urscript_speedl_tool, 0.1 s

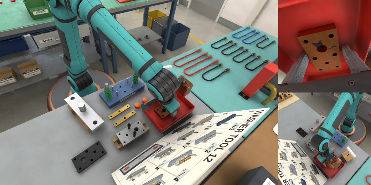R 161 555 366, 29 93 21, -59 0 81, 70. Camera 575, 5 77 63, 100 -6 0

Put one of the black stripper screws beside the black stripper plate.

speedl(in_tool([-0.030, 0.001, -0.079, 0.00, 0.00, 0.00]), a=5)
rq_move(93)
